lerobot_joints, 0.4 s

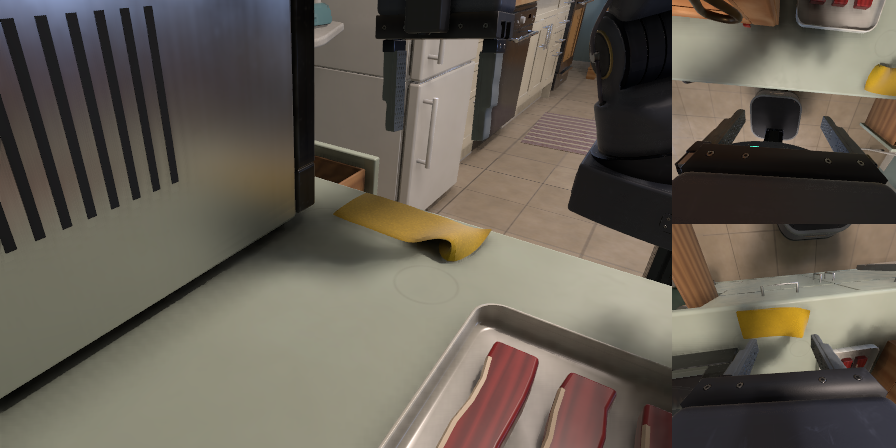R joints -32 26 -60 91 15 63 151, 479 -325 989, 13 11 -99, -1 99 11, 76. L joints -42 38 -3 73 -14 82 43, 444 -45 1054, 0 0 -100, 0 -100 0, 110. Torso joints 471. Camera 902 -153 1130, -72 -48 -49, -57 82 2
{"right_j1.pos": -32.5, "right_j2.pos": 26.5, "right_j3.pos": -60.1, "right_j4.pos": 91.2, "right_j5.pos": 14.7, "right_j6.pos": 62.6, "right_j7.pos": 150.8, "right_grip.pos": 69, "left_j1.pos": -41.6, "left_j2.pos": 37.6, "left_j3.pos": -3.0, "left_j4.pos": 73.4, "left_j5.pos": -13.8, "left_j6.pos": 82.2, "left_j7.pos": 42.6, "left_grip.pos": 100, "t1.pos": 471.0}

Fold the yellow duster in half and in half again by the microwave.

{"right_j1.pos": -35.5, "right_j2.pos": 33.3, "right_j3.pos": -61.5, "right_j4.pos": 86.0, "right_j5.pos": 10.7, "right_j6.pos": 69.5, "right_j7.pos": 157.5, "right_grip.pos": 69, "left_j1.pos": -41.7, "left_j2.pos": 37.5, "left_j3.pos": -3.0, "left_j4.pos": 73.5, "left_j5.pos": -13.8, "left_j6.pos": 82.2, "left_j7.pos": 42.7, "left_grip.pos": 100, "t1.pos": 471.0}
